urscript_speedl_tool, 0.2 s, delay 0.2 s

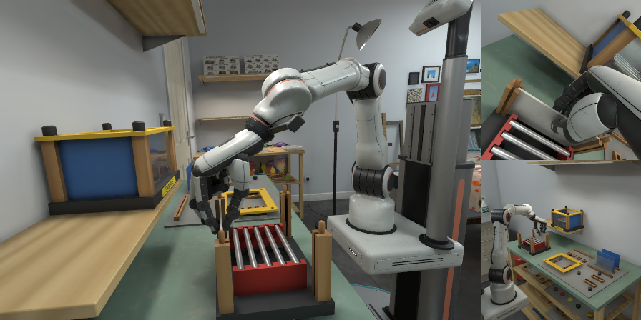R -51 210 458, -6 100 -2, -99 -6 -10, 2, tips 20 54 177, 33 77 178, 9 77 178, -14 61 80, -31 59 72. Base. Camera 342, -1 18 98, 100 5 0

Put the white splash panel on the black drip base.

speedl(in_tool([-0.004, 0.003, -0.002, 0.00, 0.00, 0.00]), a=5)
rq_move(216)
set_thumb([0.005, -0.038, 0.000])
set_index([-0.001, 0.039, 0.000])
set_middle([0.000, 0.039, 0.000])
set_ring([0.003, -0.009, 0.029])
set_little([-0.003, -0.010, 0.023])
set_base([0.000, 0.000, 0.00])
